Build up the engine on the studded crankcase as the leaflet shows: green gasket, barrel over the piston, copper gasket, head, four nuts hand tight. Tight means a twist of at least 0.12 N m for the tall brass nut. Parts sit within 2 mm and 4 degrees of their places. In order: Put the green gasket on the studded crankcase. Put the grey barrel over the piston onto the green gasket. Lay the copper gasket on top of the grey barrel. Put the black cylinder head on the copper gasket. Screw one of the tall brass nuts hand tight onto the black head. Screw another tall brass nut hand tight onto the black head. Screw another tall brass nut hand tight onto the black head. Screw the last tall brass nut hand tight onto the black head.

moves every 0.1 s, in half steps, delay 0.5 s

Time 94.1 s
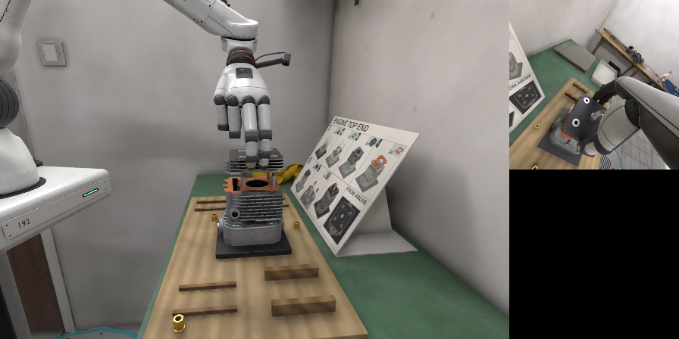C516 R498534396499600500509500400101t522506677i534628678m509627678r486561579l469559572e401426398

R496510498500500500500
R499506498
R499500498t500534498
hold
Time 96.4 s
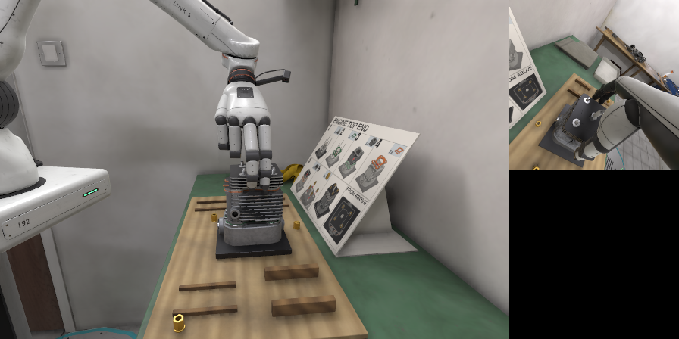C516 R498544396499600500509500400126t521493677i534640678m509640678r486559587l470556579e405428400

R497470497
R499448498
R497434500
R497432500
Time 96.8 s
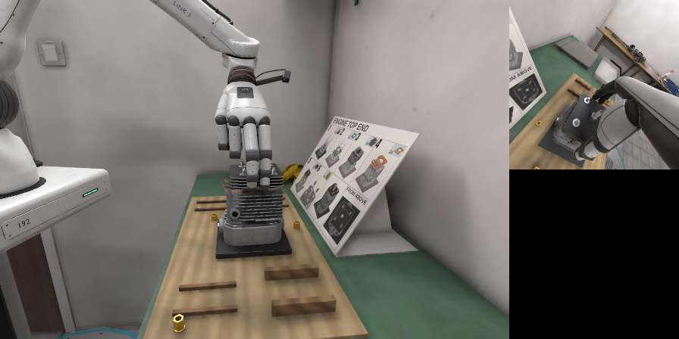C516 R498544396499600500509500400126t521493677i534640678m509640678r486556593l470555583e405428400

R499438498
R497456497
R497480497
hold
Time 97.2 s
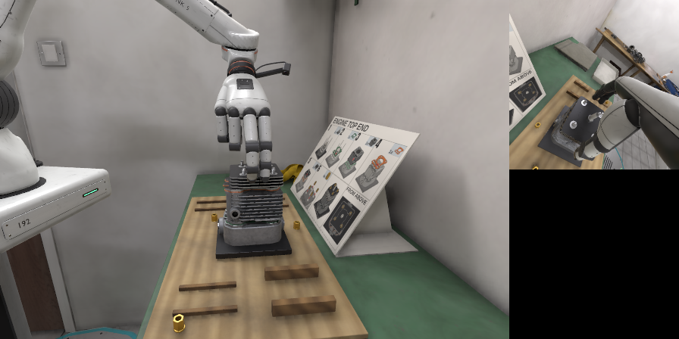C516 R498536396499600500509500400126t522493677i534640678m509640678r486557594l469555584e401426398

hold
hold
hold
hold
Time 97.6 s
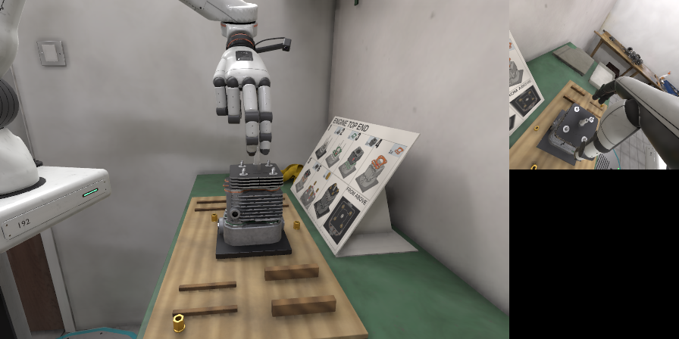C516 R498525396499600500509500400126t522493677i534640678m509640678r486557594l469555584e398424397

Rt500499500i498501500m500493499
Rt500497499i495504499m498467492
Rt500494499i491507499m498434465
Rt500493498i491507498m500435440
Ri493504499m502459439
Rt500497499
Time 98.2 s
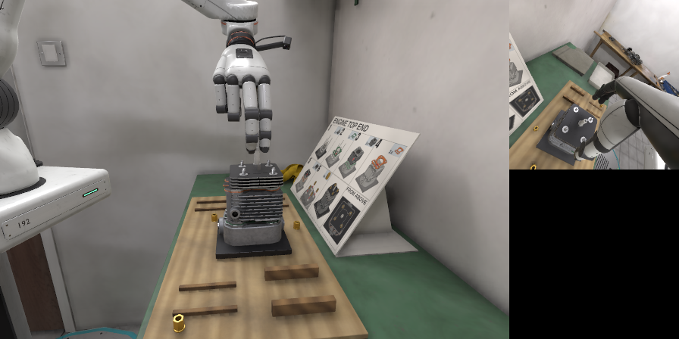C516 R498525396499600500509500400126t522493677i534640678m509640678r486557594l469555584e398424397

hold
Rm500499496
hold
hold
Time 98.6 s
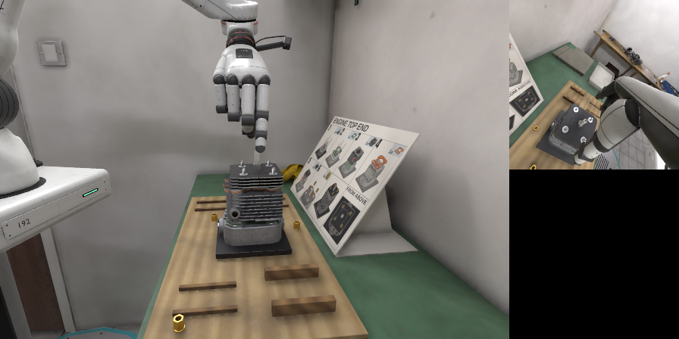C516 R498525396499600500509500400100t521486676i524646677m508568630r486557594l469555584e398424397

R494478502500514500500t500506502i499494502
R488468508500530500500t500513502i499487502
R471500522500540500500t500517501i500483501
R453548534500546500500t500512500i500488500
R444572545500550500500t500509499i500491499
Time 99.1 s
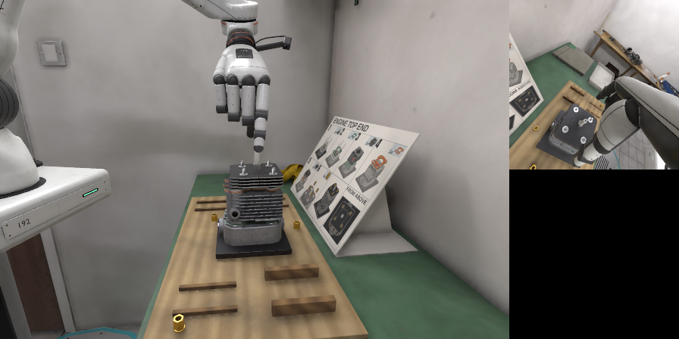C516 R498525396499600500509500400100t521484675i522648676m508562605r486557594l469555584e398424397

R441576545500550500500t500510500i500489500
R441576545501550502500t500513500i500488500
R438576544501552502500t500513500i500487500
R441574545503550503500t500511500i500488500
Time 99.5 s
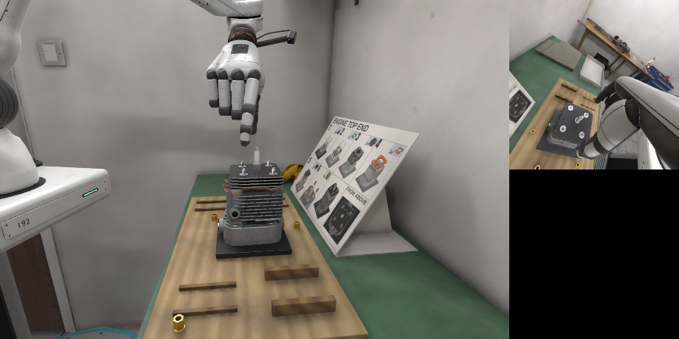C516 R492526401500600500481500402075t521501677i522631678m508562605r486557594l469555584e402427400

R442578543503550503500t500510500i500488500
R455584533503552500500t500510500i500488500
R468588521503552500500t500509500i500488500
R484576509504542502500t500509500i500488500
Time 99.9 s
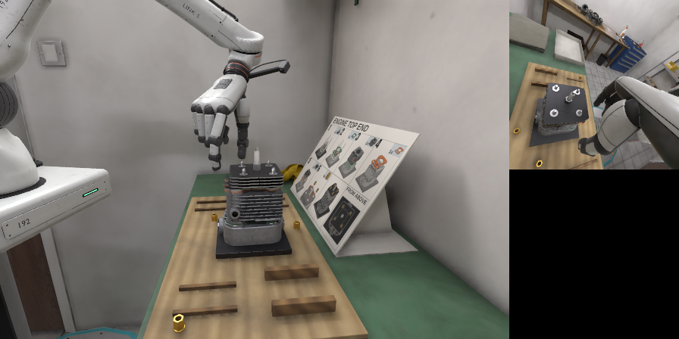C516 R482541409501600499450500413058t521512677i521619678m508562605r486557594l469555584e407430404

R493562501504532502500t500510500i500490500
R499532498503518500500t500510500i500495500
Rt500502499i500497499
Rt501511497i501486496m500500497r500500497l501500498
